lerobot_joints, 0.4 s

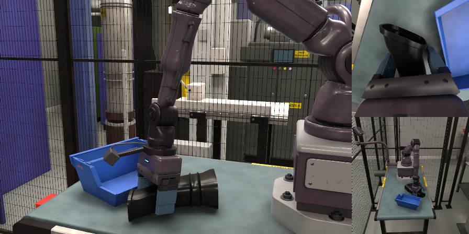R joints -18 50 -5 116 49 14 96, 346 102 861, 5 13 -99, 77 -64 -5, 74. Camera 93 693 1186, 32 -92 -22, -94 -33 0
{"j1.pos": -17.6, "j2.pos": 49.9, "j3.pos": -5.2, "j4.pos": 116.1, "j5.pos": 49.4, "j6.pos": 14.2, "j7.pos": 96.1, "grip.pos": 79}

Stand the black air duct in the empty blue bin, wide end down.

{"j1.pos": -17.6, "j2.pos": 50.0, "j3.pos": -5.1, "j4.pos": 116.2, "j5.pos": 49.6, "j6.pos": 14.0, "j7.pos": 96.3, "grip.pos": 36}
